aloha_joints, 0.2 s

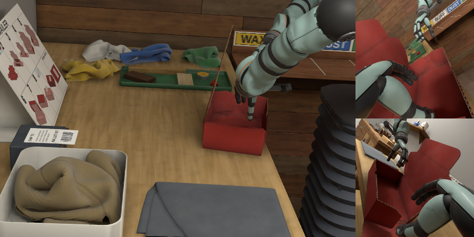R joints 14 89 -41 138 42 -11 39, 343 -190 121, 16 40 -90, 66 64 40, 52, tips 13 7 105, 18 71 105, 3 72 106. L joints 98 60 -118 111 4 18 76, 411 72 115, -11 -30 -95, -23 94 -26, 58, tips 13 -4 105, 18 -74 105, 4 -74 105. Torso joints 260. Base. Camera 615 1386 645, -2 -92 -40, -100 -1 7
[1.711, 1.050, -2.052, 1.936, 0.069, 0.309, 1.333, 0.72, 0.013, -0.004, 0.105, 0.018, -0.074, 0.105, 0.004, -0.074, 0.105, 0.250, 1.546, -0.709, 2.405, 0.728, -0.185, 0.682, 0.64, 0.013, 0.007, 0.105, 0.018, 0.071, 0.105, 0.003, 0.072, 0.106, 0.260, 0.000, 0.000, 0.000]

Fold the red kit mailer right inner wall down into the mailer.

[1.660, 1.057, -1.988, 1.957, 0.157, 0.236, 1.385, 0.72, 0.013, -0.004, 0.105, 0.017, -0.075, 0.105, 0.004, -0.074, 0.105, -0.129, 1.496, -0.463, 2.327, 0.506, 0.054, 0.584, 0.64, 0.013, 0.007, 0.105, 0.018, 0.071, 0.105, 0.004, 0.072, 0.106, 0.260, 0.000, 0.000, 0.000]
